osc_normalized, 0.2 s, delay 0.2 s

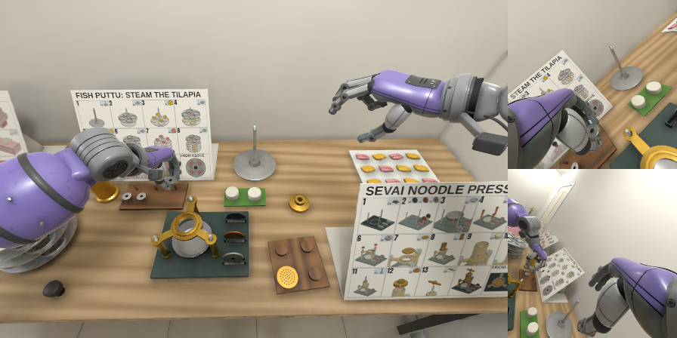R 449 -183 363, 32 38 -86, 56 66 50, 60, tips 15 10 124, 24 85 125, 7 85 125, -10 40 66. L 469 216 163, 1 0 -100, -98 19 -1, 20, tips 15 -31 124, 24 -65 125, 6 -66 125, -10 -42 56. Base. Head 0 48. Camera 98 0 621, 67 0 -74, 0 -100 0

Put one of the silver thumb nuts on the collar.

[0.000, 0.000, 0.000, 0.000, 0.000, 0.000, -0.24, 0.000, 0.000, 0.000, 0.000, 0.000, 0.000, 0.000, 0.000, 0.000, 0.000, 0.000, 0.000, -0.032, -0.078, -0.038, 0.009, -0.006, -0.030, 0.89, 0.000, 0.000, 0.000, 0.000, 0.000, 0.000, 0.000, 0.000, 0.000, 0.000, 0.000, 0.000, 0.000, 0.000, 0.000, 0.000, 0.000]
